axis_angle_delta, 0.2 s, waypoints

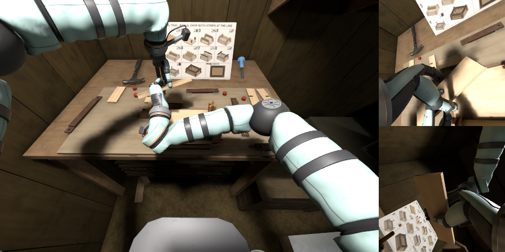R 559 102 186, 93 -12 -34, 36 23 91, 4, tips 13 30 104, 20 46 105, 5 47 105. L 571 88 193, -37 -21 -90, -78 -46 43, 62, tips 12 -2 105, 20 -77 105, 6 -76 105. Base. Head 1 42. Camera 154 2 463, 63 1 -77, 1 -100 0

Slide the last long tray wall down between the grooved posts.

right position: 0.0 0.0 0.0; gripper: 0.0; thumb: 0.2 1.8 -0.8; index: -0.2 -1.0 -0.4; middle: -0.1 -0.9 -0.4
left position: 0.0 0.0 0.0; gripper: 6.7; thumb: 0.0 0.3 0.0; index: 0.0 -0.2 0.0; middle: 0.0 -0.2 0.0
base: 0.0 0.0 0.0
head: 0.1 0.0
